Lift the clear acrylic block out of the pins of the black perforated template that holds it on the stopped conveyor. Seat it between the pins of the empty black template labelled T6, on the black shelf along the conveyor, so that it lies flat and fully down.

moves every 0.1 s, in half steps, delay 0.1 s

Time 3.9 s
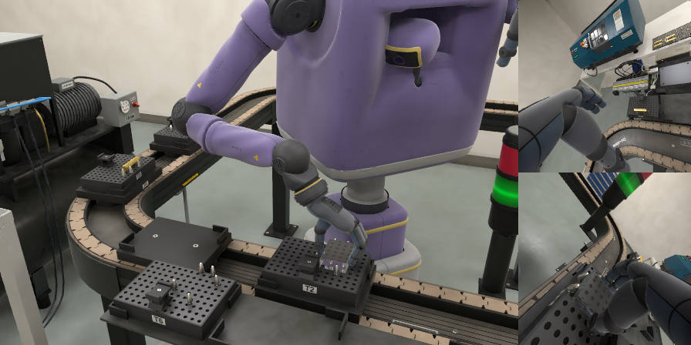C525 R533630436494598483592499461044t517511606i526571607m507571607e460583499 L596540418502600502463499593083t517511604i526408607m507408607e644535474

Rt502527494i500479495m500488498
Ri500480495
Rt501525494i500481495m500489498
Rt501523495i500483496m500490498
Rt501521496i500484496m500491498
Rt501519497i500486497m500492499
R501494504t501517498i500487498m500493499
Rt501516498i500488498
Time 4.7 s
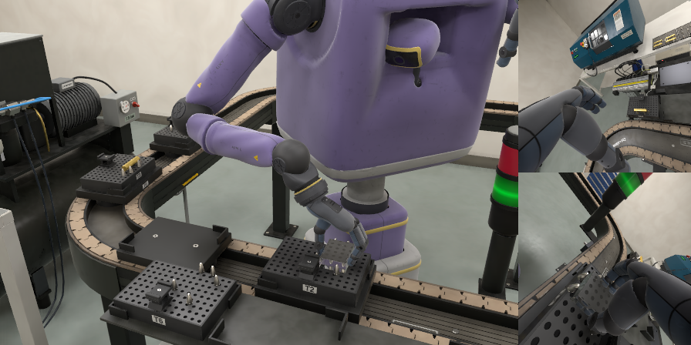C525 R533630436494598483592499461044t517510606i526570606m507570606e460583499 L596540418502600502463499593083t517511604i526408607m507408607e644535474

R501494504t501515498i500489498m500494499
hold
Rt501517498i500488498
Rt501519497i500487497m500493499
R501490502t501526495i500482496m500490499
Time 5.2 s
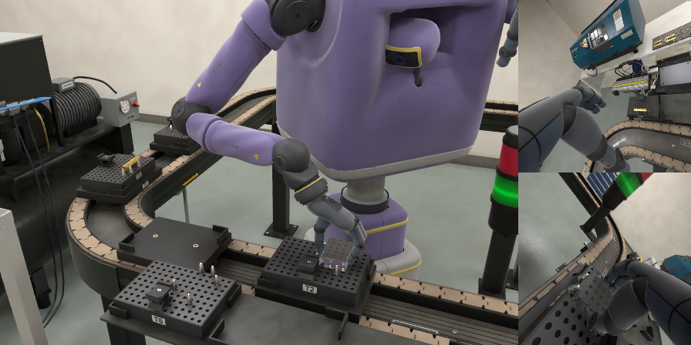C525 R533630436494598483592499461045t517510606i526570606m507570607e460583500 L596540418502600502463499593083t517511604i526408607m507408607e644535474

R501476502t501528494i500481495m500489498
R501462502t502529494i500479495m500488498
R502452503
R501454504
